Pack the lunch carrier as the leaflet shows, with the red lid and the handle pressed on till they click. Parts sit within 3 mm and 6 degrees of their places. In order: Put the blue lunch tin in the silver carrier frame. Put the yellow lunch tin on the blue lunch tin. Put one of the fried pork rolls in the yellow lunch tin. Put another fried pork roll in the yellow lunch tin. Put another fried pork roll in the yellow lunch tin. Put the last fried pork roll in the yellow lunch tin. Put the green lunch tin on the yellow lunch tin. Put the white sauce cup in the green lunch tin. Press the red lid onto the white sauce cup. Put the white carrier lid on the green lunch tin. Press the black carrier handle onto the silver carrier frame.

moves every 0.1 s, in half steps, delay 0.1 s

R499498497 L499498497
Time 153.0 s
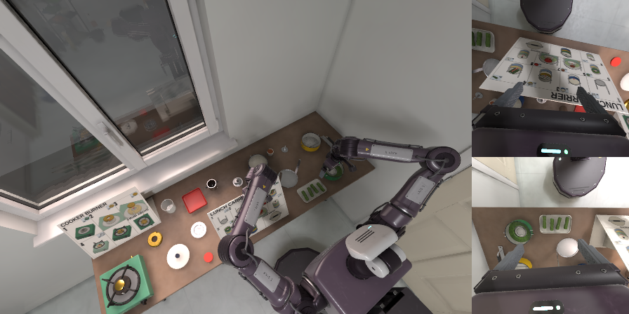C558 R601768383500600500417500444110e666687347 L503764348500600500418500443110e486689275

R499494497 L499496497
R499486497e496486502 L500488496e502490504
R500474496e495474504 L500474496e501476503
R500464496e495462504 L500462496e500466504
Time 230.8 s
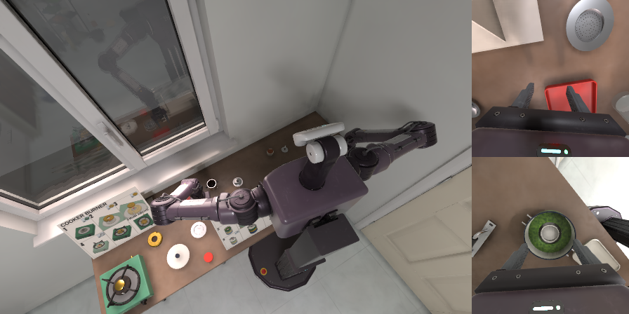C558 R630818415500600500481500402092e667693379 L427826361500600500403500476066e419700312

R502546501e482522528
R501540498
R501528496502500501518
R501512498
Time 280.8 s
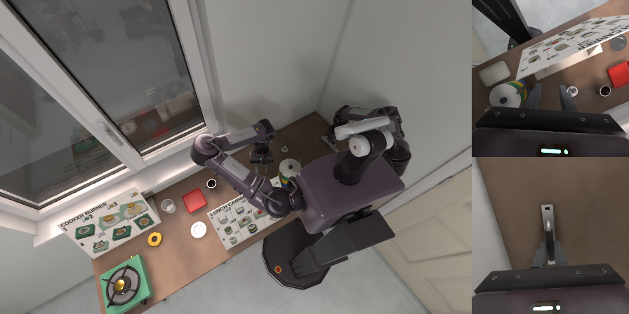C558 R639829469500600501413500450015e656709414 L513760381500597476400500502036e461663353

hold
hold
R497498495
hold
hold
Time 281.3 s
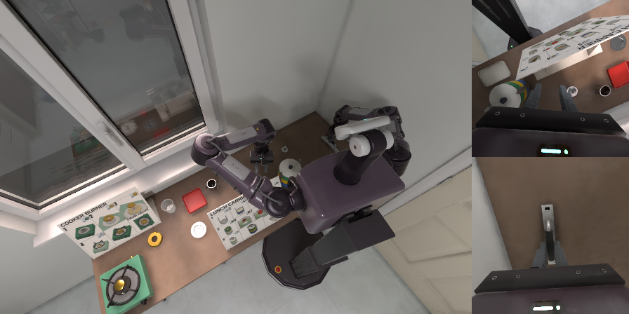C558 R639829469500600501413500450015e656709414 L513760381500597475400500502036e462663353

hold
R497480495
R497460495500498500500
R495448495500488498500
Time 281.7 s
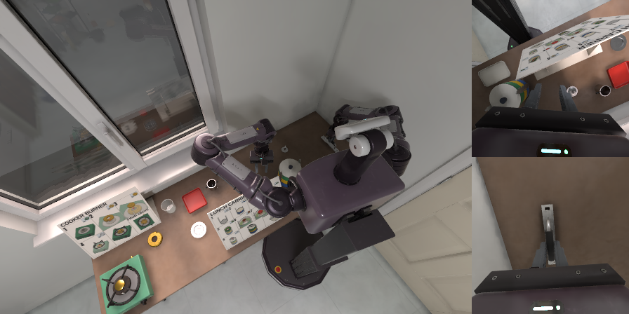C558 R638826469500600501413500450015e657708414 L513761381500597475400500502036e462663353

R486446490500476500500e509462506
R471446482500468500500
R461446476500466500500
R450450471500466500500
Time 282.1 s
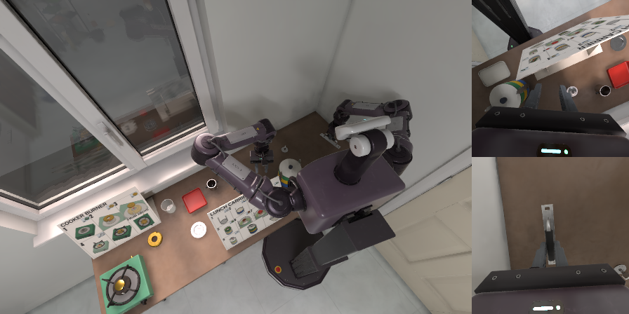C558 R634815466500600501424500435015e662700414 L513760381500597475400500502036e462663353

R442454467500466500500
R433456462498464500500
R428456459499464498500
R422456457500466500500e478474513
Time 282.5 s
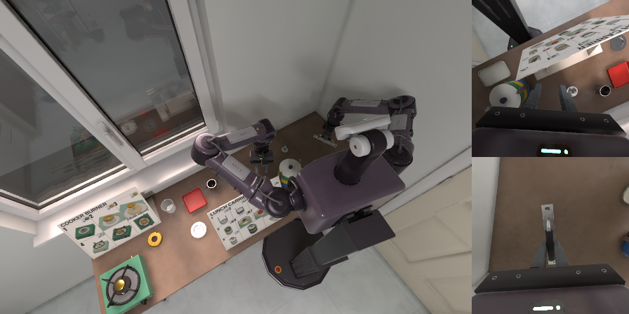C558 R621805459500600500445500417015e664694414 L513760381500597475400500502036e462663353

R421458455500466500500
R421460453500464500500
R417460454500464500500
R417462452500466500500
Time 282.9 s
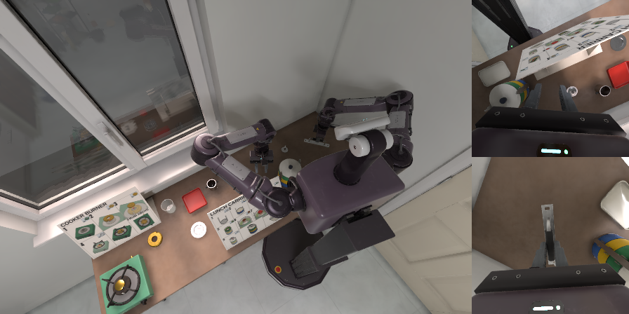C558 R603796450500600501469501405015e659689416 L513760381500597475400500502036e462663353

R415462452500466500500
R416464450500464500500e446480519
R416464450500464500500e435480519
R418466450498466500500e434484516
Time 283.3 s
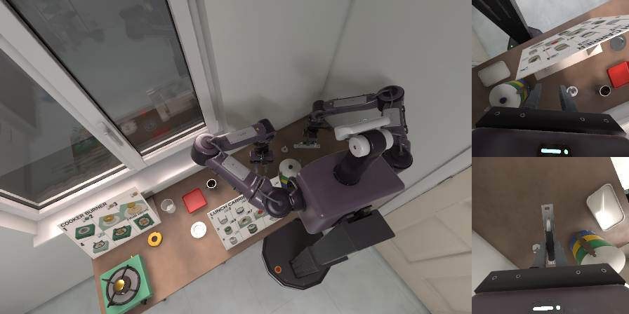C558 R585788439500600501496501400015e650685420 L513761381500597475400500502036e462663353

R420468451498466500500e433486514
R422470451500466500500e435488510
R422472451500466502500e434486506
R426476450500464502500
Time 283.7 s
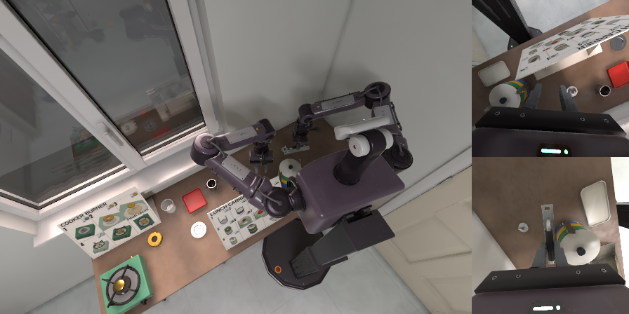C558 R567782428500600500522500402015e635681423 L513761381500597475400500502036e462663353

R427478453500464500500
R435486457500468500500
R443494463500472500500
R462500472500480500500
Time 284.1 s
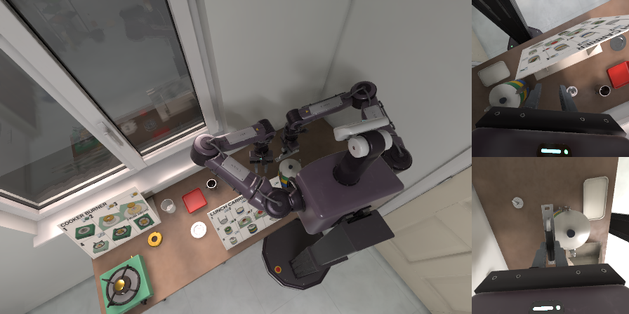C558 R551778419500600500547500412015e620679423 L512760381500597476400500502036e462663353

R476502480500488502500
R490500489500494502500
hold
hold
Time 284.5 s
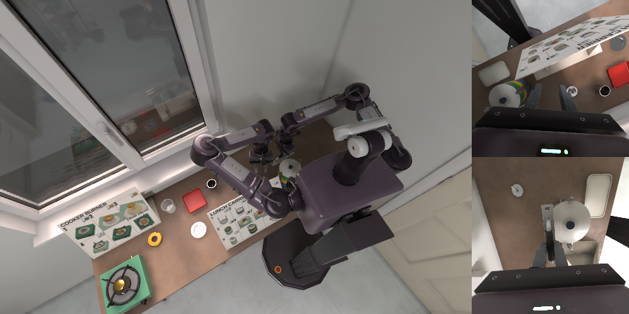C558 R546779415500600500554500416015e614680422 L512761381500597476400500502036e462663353

hold
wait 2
R504498499
R506500501
hold
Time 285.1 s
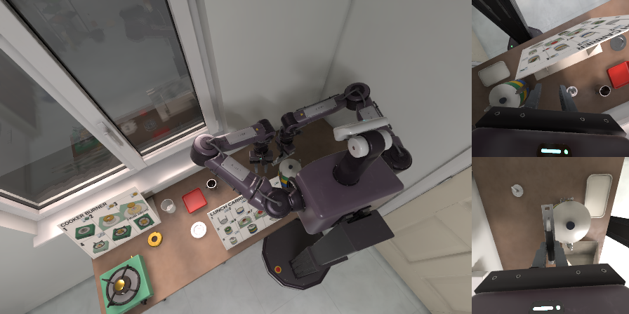C558 R546779415499600500554500416015e614680422 L512761381500597476400500502036e462663353

hold
hold
R512498486
R525500475
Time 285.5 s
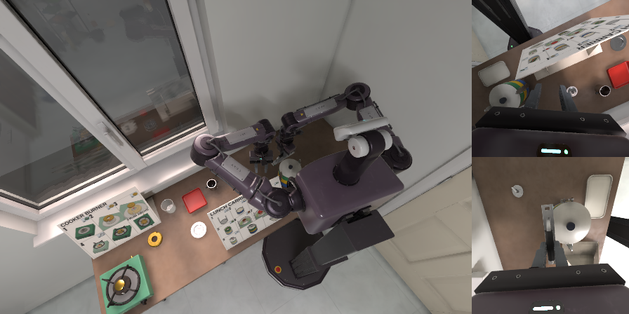C558 R547779415499600500554500416015e614680422 L513761381500597476400500502036e462663353

R536500464e524498504
R544502458e522494502
R541504461e522500502
R530508471
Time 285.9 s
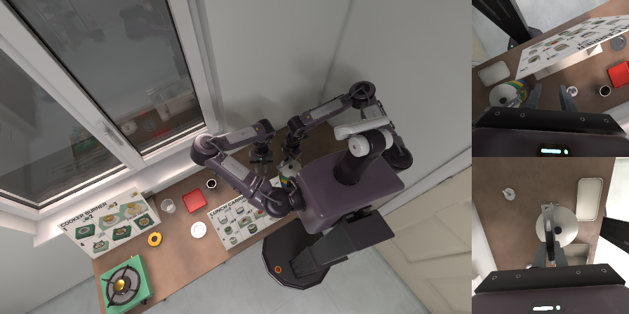C558 R555780408499600500554500416015e619679423 L513761381500597476400500502036e462663353

R517514484
R508518494
R503512497
hold
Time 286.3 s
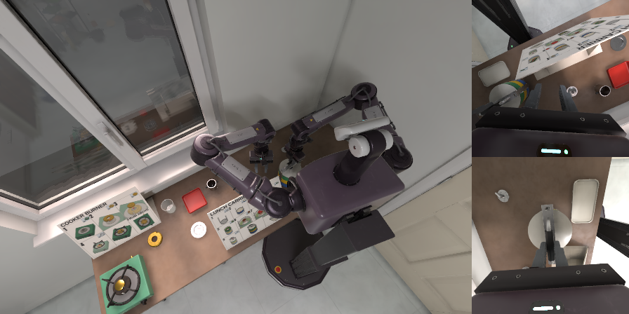C558 R558783405499600500554500416015e622681423 L513761381500597476400500502036e462663353

hold
hold
hold
hold
R502502500
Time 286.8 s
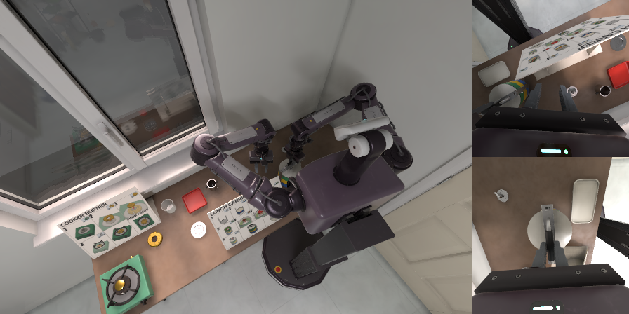C558 R558783405499600500554500416015e622682423 L513761381500597476400500502036e462663353

R502506500
R502508499
R502508499
R502508499
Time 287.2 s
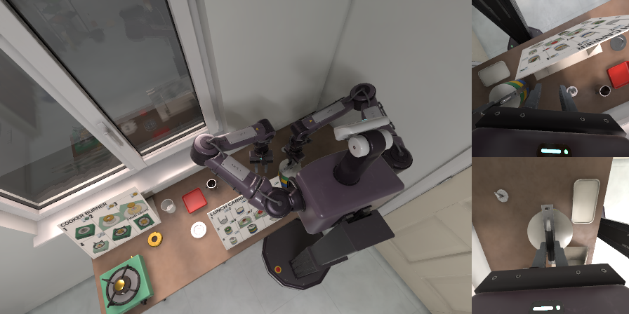C558 R558784405500600500554500416015e622682423 L513761381500597476400500502036e462663353

R500508498
R501508496
R501508496
R502506499
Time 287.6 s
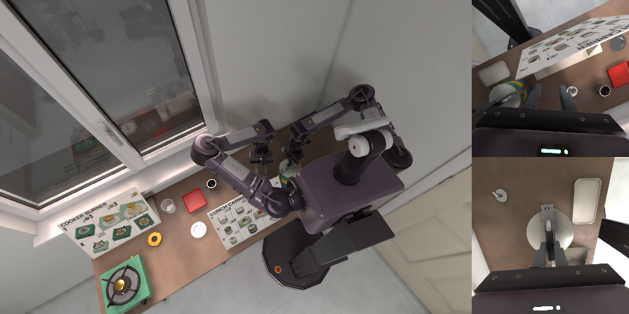C558 R558786405499600500554500416015e621684423 L513761381500597476400500502036e462663353

hold
R503502497
R503498497
R503494497
hold
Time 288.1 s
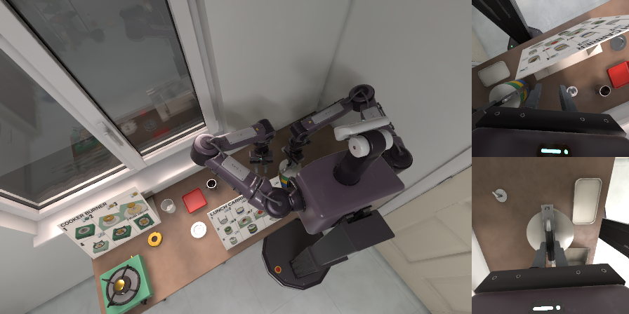C558 R558787405499600500554500416015e621684423 L513761381500597476400500502036e462663353

hold
R503496497500500500515
R503498497
hold
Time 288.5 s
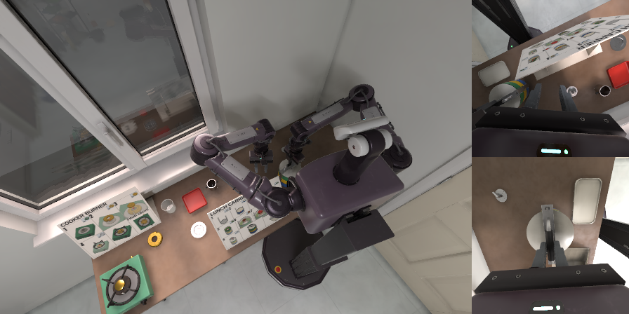C558 R558787405499600500554500416015e621684423 L513761381500597476400500502036e462663353

hold
hold
R500498500
R500484500
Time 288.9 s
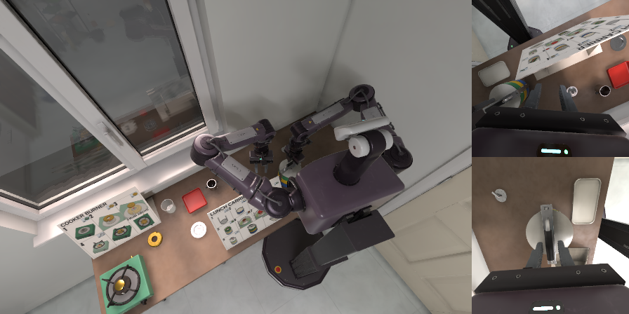C558 R558786405499600500554500416030e621684423 L513760381500597476400500502036e462663353

R502466499502500500530
R503446497
R503430497e510456494
R502426499e508446492
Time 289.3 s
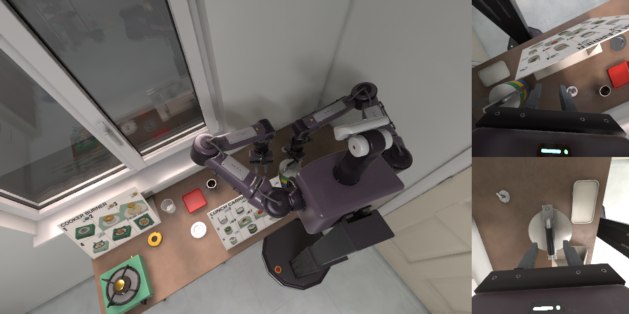C558 R558779405499600501554501416058e623680423 L513761381500597475400500502036e462663353

R502430499e505436487
R500446498e503450488
R500466498
R502482499
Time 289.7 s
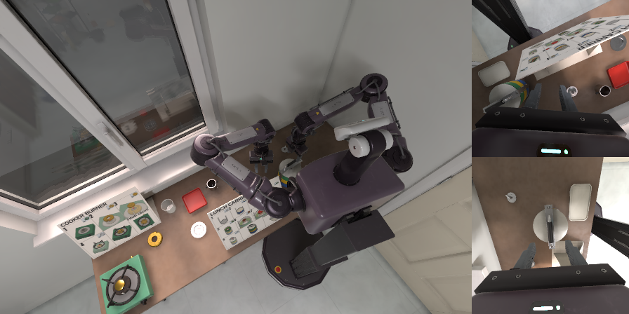C558 R558765405499600501554501416060e624668421 L513761381500597476400500502036e462663353

hold
hold
hold
hold
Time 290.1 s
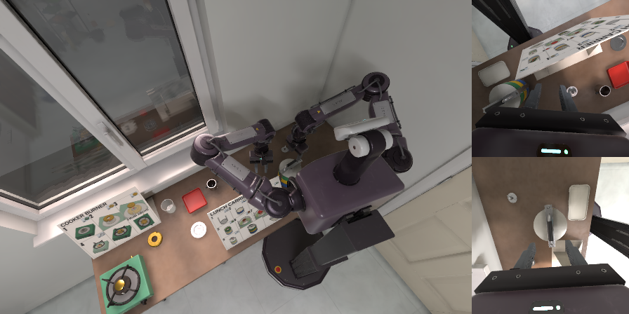C558 R558763405499600501554501416060e625667420 L513761381500597476400500502036e462663353

hold
hold
hold
hold
